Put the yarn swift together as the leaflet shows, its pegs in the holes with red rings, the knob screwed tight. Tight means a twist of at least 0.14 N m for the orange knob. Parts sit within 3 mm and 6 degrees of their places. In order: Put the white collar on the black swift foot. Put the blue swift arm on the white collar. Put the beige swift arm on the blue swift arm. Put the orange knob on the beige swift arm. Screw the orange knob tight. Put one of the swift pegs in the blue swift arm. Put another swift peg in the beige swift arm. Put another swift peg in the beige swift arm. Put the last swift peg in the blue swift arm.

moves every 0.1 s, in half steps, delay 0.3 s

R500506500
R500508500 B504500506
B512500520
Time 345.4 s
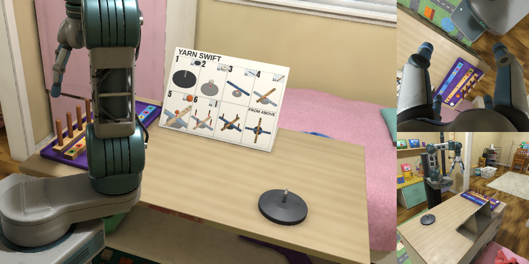C531 R435610488500600500415500552160t500407658i593500658m500593658r407500658e464555425

B522501539
R500510504 B530501552
B533502555
B530501550
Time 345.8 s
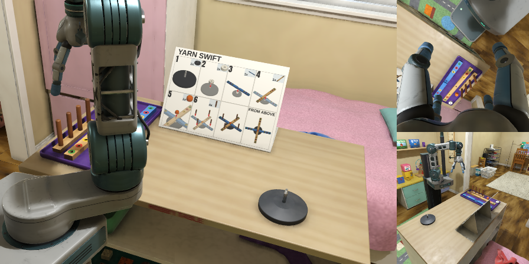C531 R433610491500600500413500549160t500407658i593500658m500593658r407500658e465555428

B522501536
B511500518
hold
hold
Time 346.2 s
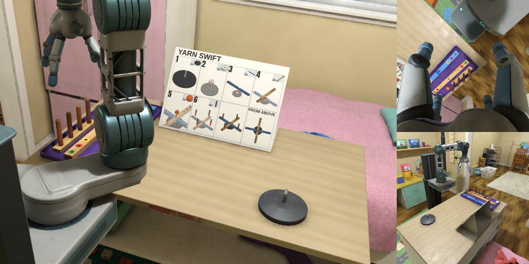C531 R424610505500600500406500534160t500407658i593500658m500593658r407500658e465555448

hold
hold
hold
hold
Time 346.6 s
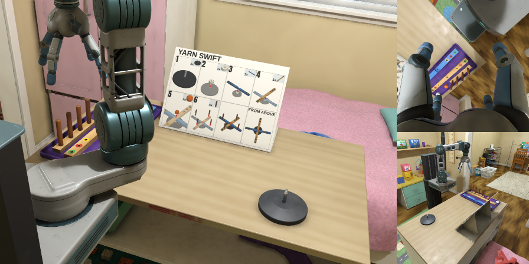C531 R423610506500600500405500532160t500407658i593500658m500593658r407500658e465555452

Ri503500499r497500499
Ri512500494r488500494
Ri519500490r481500490
Ri521500488r479500488
Ri518500488r482500488
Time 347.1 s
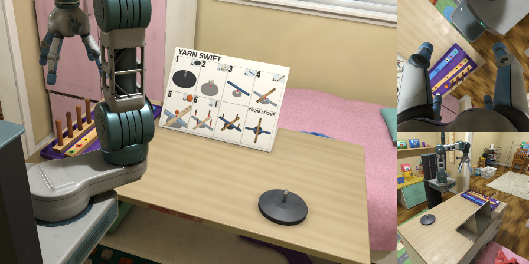C531 R423610506500600500405500532160t500407658i594500657m500593658r406500657e465555452

Ri513500490r487500490
Ri508500493r492500493
Ri506500495r494500495
Rt500502500m500498500
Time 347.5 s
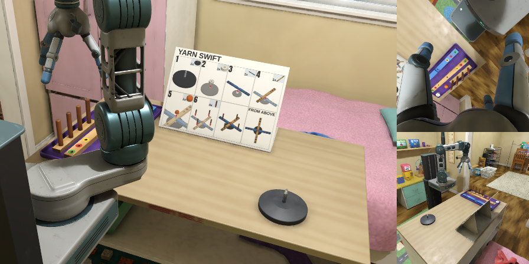C531 R423610506500600500405500532160t500407658i617500644m500593658r383500644e465555452

R500508502t500512500m500488500
R500508506500502500500e492502498
R502512514500506500500t500511500m500489500e480506493
R499516520500510500500t500511499m500490499e464512487
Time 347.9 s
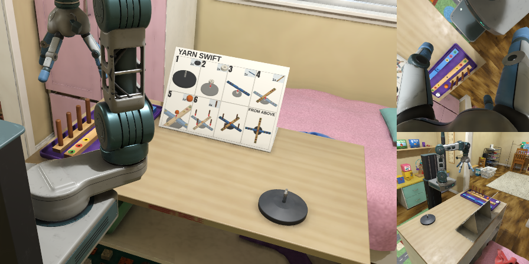C531 R423610506500600500405500532160t500408658i624500639m500592658r376500639e465555452

R499518524502512500500t500511500m500489500e444516483
R499518526502514500500t500511500m500489500e423520478
R497518530502516498500t500512500m500489500e403518477
R497516534502516498500t500512500m500489500e388514481
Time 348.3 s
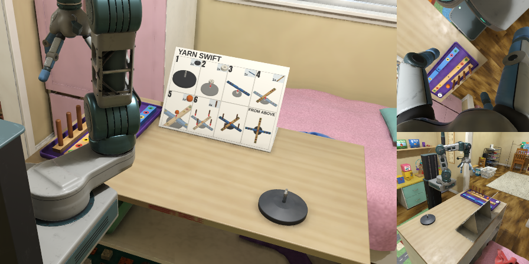C531 R423612510499600500407499537134t500424658i624500638m500577658r376500638e461556450

R497514534502516500500t500511500m500489500e396508489
R501514538504520500500t500512500m500489500e424498508
R505518550504528500500t500512500m500489500
R504528564504532500500t500512500m500488500
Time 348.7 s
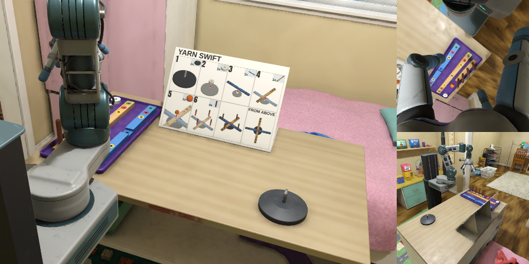C531 R423616517499600501412498547107t500439658i624500638m500564658r376500638e443559447

R502538572504534500500t500512500m500488500
R500542574506534500500t500512500m500488500
R502542576506536500500t500513500m500487500
R502542576504536500500t500513500m500487500
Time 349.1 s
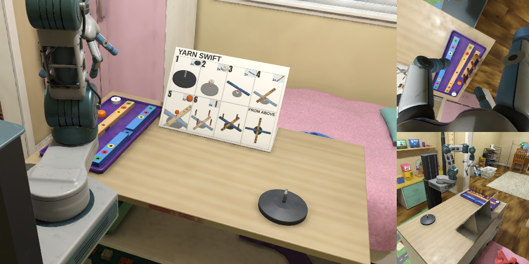C531 R423620529498600503423497564080t500453658i624500638m500552658r376500638e433557454

R502544576504534500500t500513500m500487500
R502546574506534500500t500513500m500487500
R502546572506534500500t500513500m500487500
R502544574506534502500t500506499m500487499
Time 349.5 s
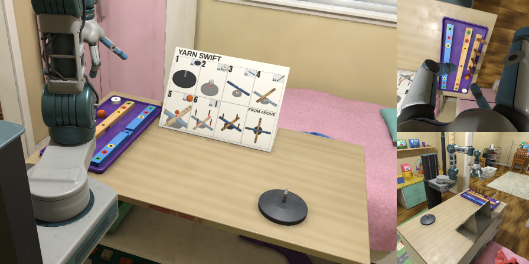C531 R423627545499600505443496582049t500469658i624500638m500537658r376500638e430555468

R502546578506536502500t500503499m500495499
R504546578506536500500t500510496i498500502m500486494r502500502
R502546576506534500500t500501500i499500500m500498499r500500499
R500544576506534502500t500506497i498500502m500488495r502500502
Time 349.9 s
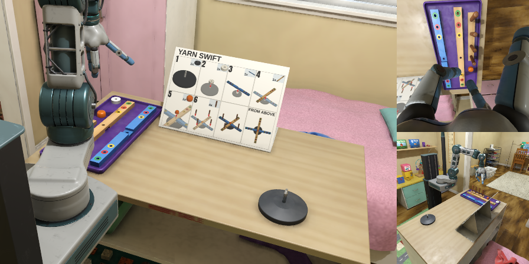C531 R424635560500600507465493593021t500482657i624500638m500522658r376500638e428556483

R498544576506534502500t500496502i501500499m500502503r499500499
R496544576506534502500t500502499i500500499m500498499r500500499
R498546572506536500500t500507497i498500502m500491495r503500502
R502548568504536500500t500499500i501500499m500501500r500500499
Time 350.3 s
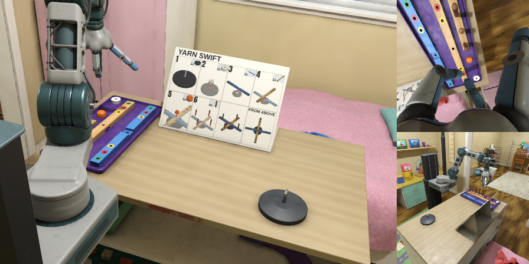C531 R424643576501600510490491599008t500487655i623500639m500514654r377500639e426561498

R502552566504534502500t500502499i497500503m500495498r503500503
R504556566506532502500t500504498i494500505m500492497r503500503
R508558562506528500500r506500505
R512558558504520500500t500494504i503500497m500508505r497500497
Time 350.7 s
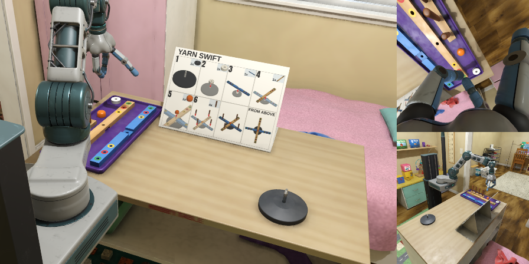C531 R424651591504599511516489598003t500489655i623500639m500511653r378500639e424570512

R513558552t500492504
R511558546m500509505
R507554540
R505548532
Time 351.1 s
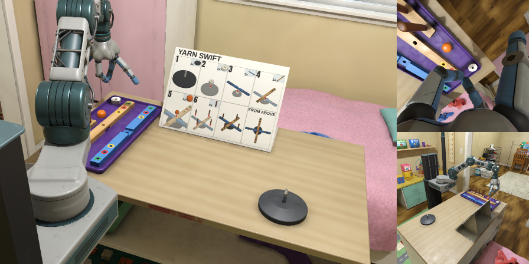C531 R426662604505599512533487593002t500488656i620500642m500510654r380500641e424583524

R505540524
R504532516
R502522510502502500500
R500516506
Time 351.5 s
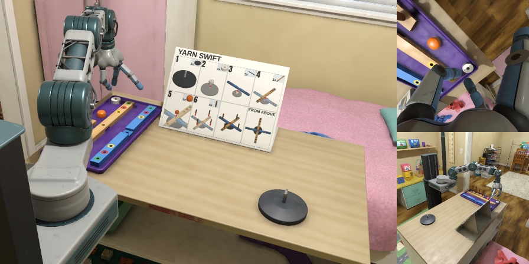C531 R428671611505599512533487593014t500483657i624500638m500516657r377500638e425597532

hold
hold
hold
hold
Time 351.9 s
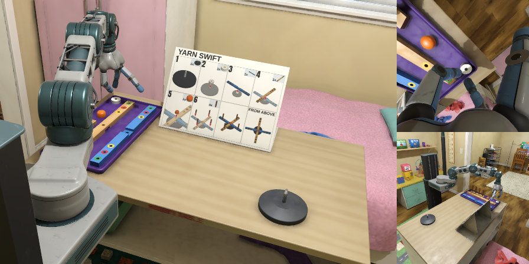C531 R428674613505599513534486593014t500483657i624500638m500516658r376500638e425602533

hold
R500510500
R500514500
R500514500
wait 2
R500518502
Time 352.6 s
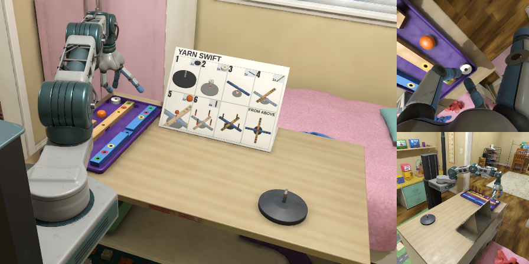C531 R428674614505599513534486593014t500483657i624500638m500516657r376500638e425602534

R500530504
R500540504
R500544502
R500540502500498502500
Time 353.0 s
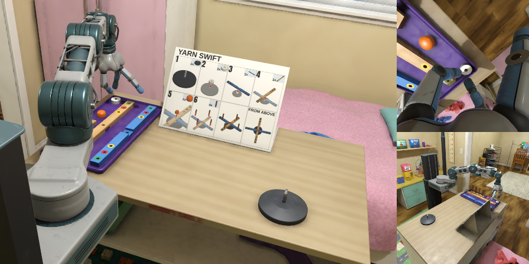C531 R428676614505599513534486593014t500483657i624500638m500516657r376500638e425603534

R500534500
R502522500
hold
hold
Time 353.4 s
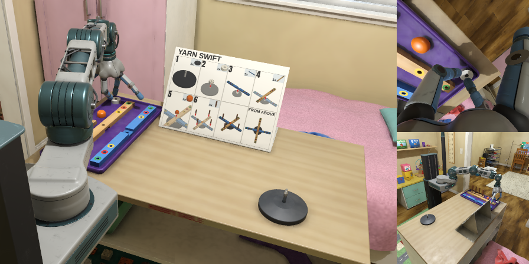C531 R428683614505599513533487593014t500483657i624500638m500516658r376500638e425607535

hold
R500508502
R498510506502502498500
R498514506
R498514504
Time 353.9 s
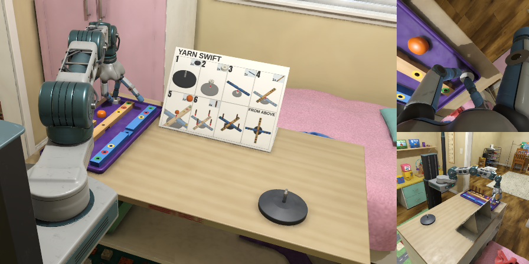C531 R428685614504599513533487593014t500483657i624500638m500516658r376500638e426608535

R500512500
R500512498
R500512500
hold
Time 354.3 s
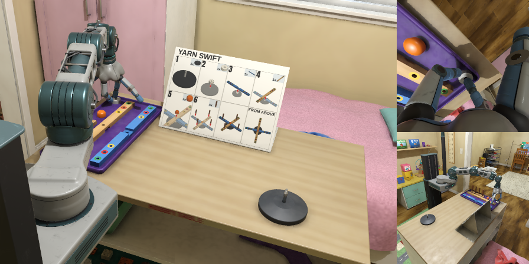C531 R428685615505599513534486593014t500483657i624500638m500516658r376500638e425610535

R502512500
R502512500
R500502500m500501500
hold
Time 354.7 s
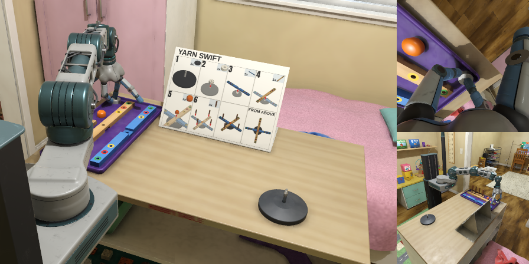C531 R428686615505599514534485593014t500483657i624500638m500516657r376500638e425610535

R500504500
hold
hold
hold
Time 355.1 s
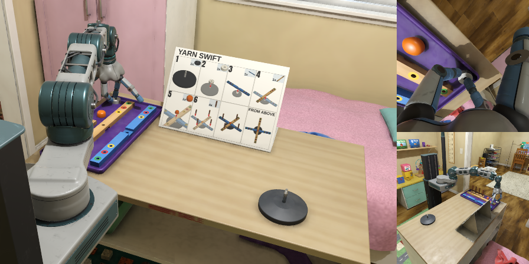C531 R428686615505599514534485593014t500483657i624500638m500516657r376500638e425610535

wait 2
R500510500
R500512500
R500512500
R502512500
R502512500
R500512498
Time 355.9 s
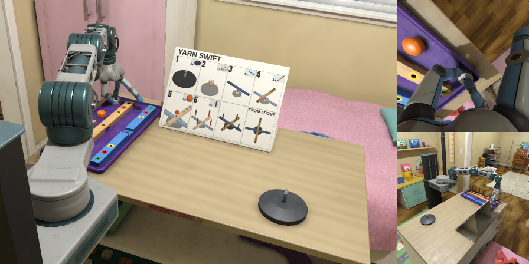C531 R428686615505599513534486593014t500483657i624500638m500517657r376500638e425610535

R500512496
R500512492
R500512490m500500501
R500512486
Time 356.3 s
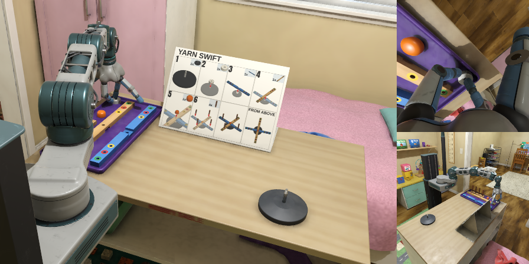C531 R428686615505599514534485593014t500483657i624500638m500516657r376500638e425610535

R500512482
R501512478
R499512478
R499512480
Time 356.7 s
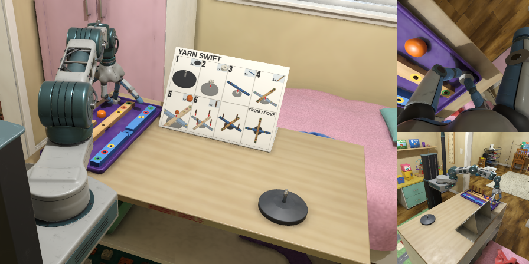C531 R428686613505599514534485593015t500483657i624500638m500517658r376500638e425606535

R499512480
R499512480
R497512480m500498499
R497512480
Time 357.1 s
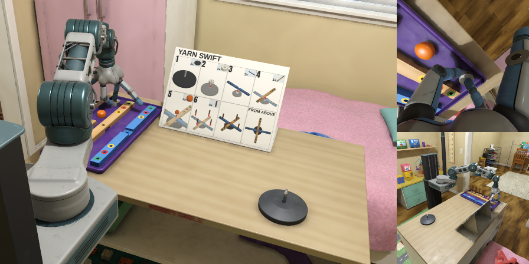C531 R428686610505599514534485593015t500483657i624500638m500517658r376500638e425599533

R497512480
R498512482
R498512484
R498512486
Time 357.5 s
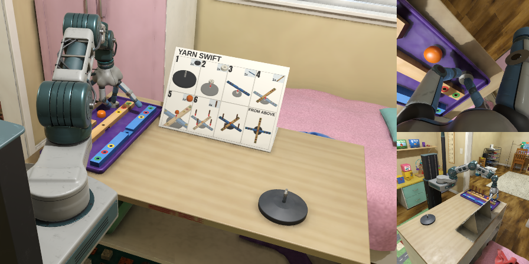C531 R427686606505599514534485593014t500483657i624500638m500516657r376500638e425594531

hold
R500512494
hold
hold
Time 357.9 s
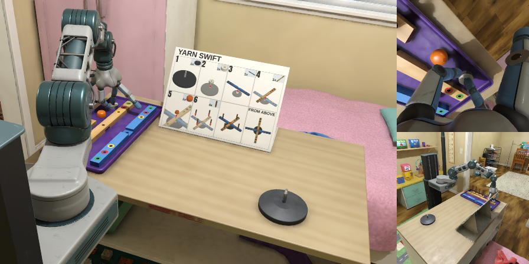C531 R427686603505599514534485593014t500483657i624500638m500516657r376500638e425591529

R500502500500500500500
R500500498
R500500498498500500500m500501500
R502500502
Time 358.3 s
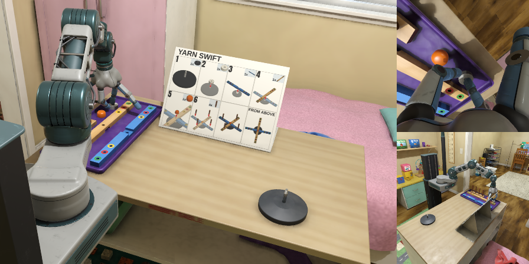C531 R427686603505599514534485593014t500483657i624500638m500516657r376500638e425591529

R504500508
R504502506
hold
hold
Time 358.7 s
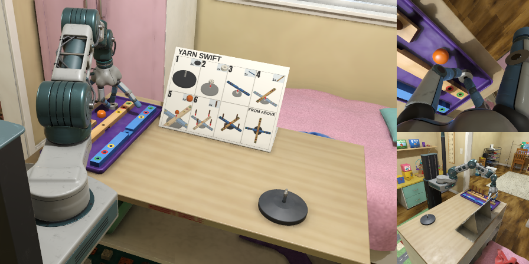C531 R427684603505599513534486593014t500483657i624500638m500516657r376500638e425590529

hold
R500506506496500502500t500488500m500512500
R502506512492500504500t500482500m500518500
R504506514488498506500
R506506514486498506500
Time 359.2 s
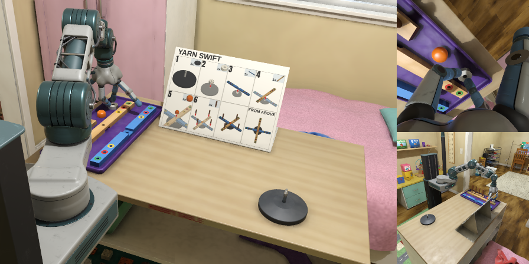C531 R428684604505599513534486593014t500483657i624500638m500517657r376500638e425591529

R506506514488500504500
R504508510490500504500
R502508504
hold
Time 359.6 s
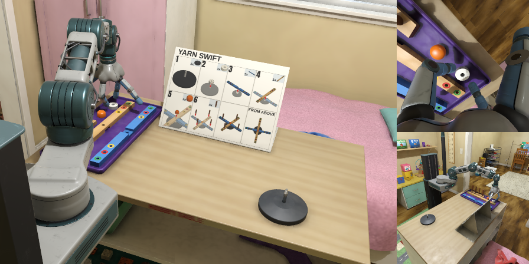C531 R428683606502600505534494594048t500466657i624500638m500533657r376500638e427600533

hold
hold
hold
R500512500
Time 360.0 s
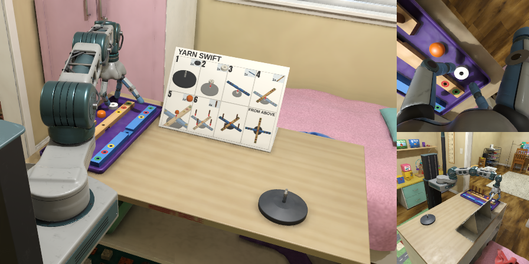C531 R429683607500600501534499594050t500465657i624500638m500534657r376500638e429609535

R500516500
R502518500
R502518502
R500518502
R498520500
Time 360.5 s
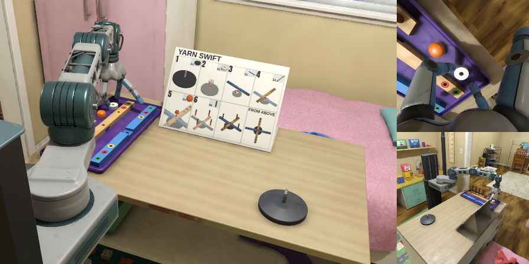C531 R429684607500600501534499594050t500465657i624500638m500534657r376500638e429609535

R500518500
R500516498
R502516498
R500514498
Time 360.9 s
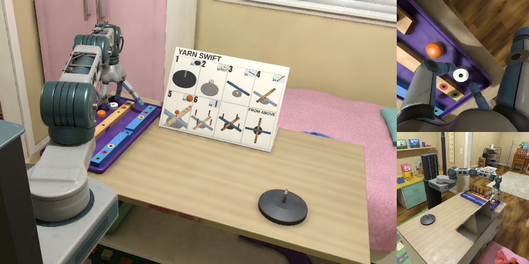C531 R429686608500600501534499594050t500465657i624500638m500534657r376500638e429611536

R500512500
R500512500
R500514500
hold
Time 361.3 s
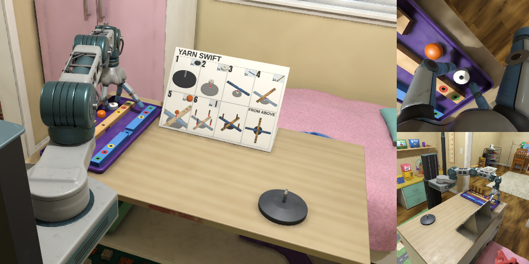C531 R429688607500600501534499594050t500465657i624500638m500534657r376500638e429611536

R500512500
hold
R500502500
hold
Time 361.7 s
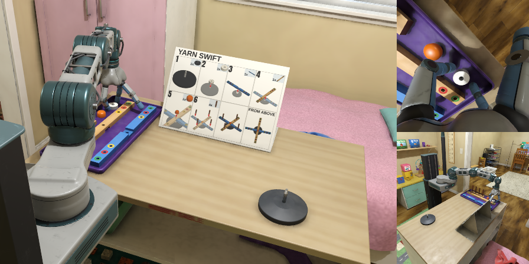C531 R429689607500600501534499594050t500465657i624500638m500534657r376500638e429612536

hold
hold
hold
hold
Rt500505500m500496500
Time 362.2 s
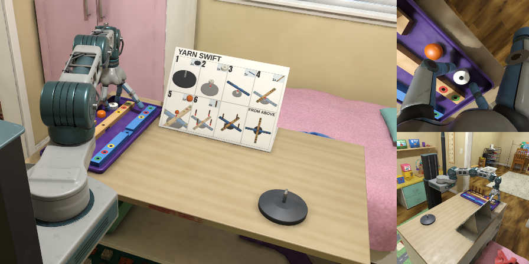C531 R429688607500600501534499594050t500465657i624500638m500534657r376500638e429611536

hold
R502508498t500505500m500496500
Rt500505500m500496500
Rt500505500m500496500
Rt500505500m500496500
Rt500505500m500496500
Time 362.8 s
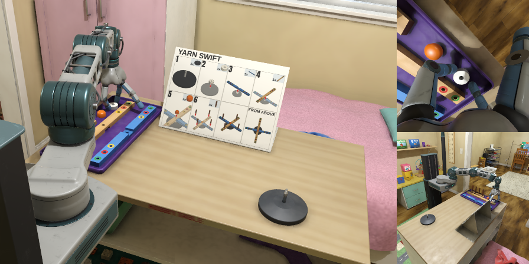C531 R429688607500600501534499594042t500470657i624500638m500531657r376500638e429611536

Rt500502499m500497499
Rt500505497i496500503m500491496r501500501
Rt500508495i493500506m500485493r504500504
Rt500509495m500485493r507500505
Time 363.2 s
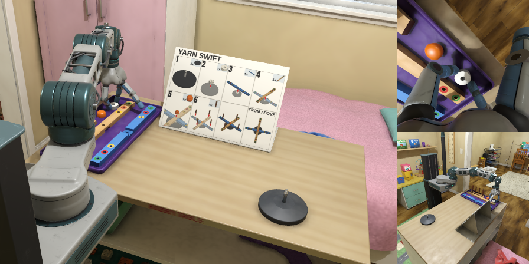C531 R429688607500600501534499594035t500475658i624500638m500528658r376500638e429611536

Rt500509496i493500505r507500505
Rt500509497i493500505m500486494r507500505
Ri493500505r507500505
Ri493500505
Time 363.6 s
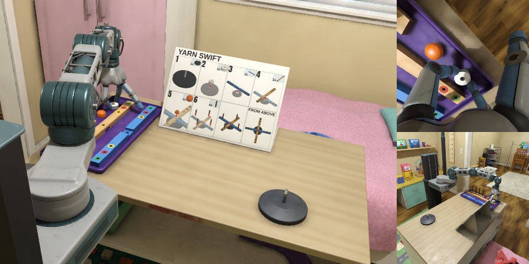C531 R429688607500600501534499594032t500475656i618500643m500527657r381500642e429611536

Ri493500505r506500504
Ri493500504r506500504
Ri493500504
Ri492500504r505500503
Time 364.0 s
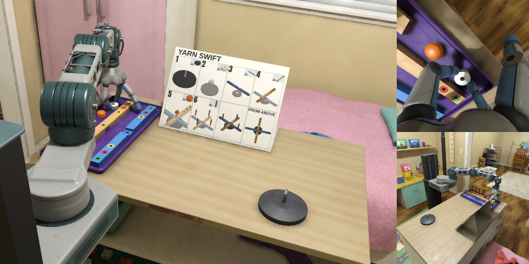C531 R429688607500600501534499594032t500475657i610500649m500527657r388500647e429611536

Ri493500504r505500503
hold
Rr504500503
R500502500r504500503
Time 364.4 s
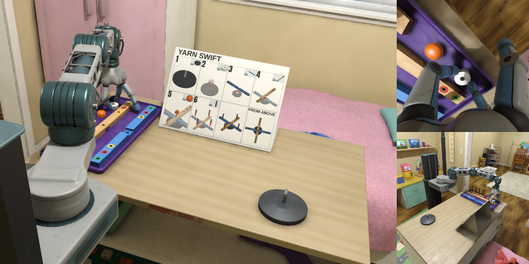C531 R429688607500600501534499594032t500475657i602500654m500527657r394500651e429611536

R500496500i499500500r505500503
R500488498
R502480498
R502468498
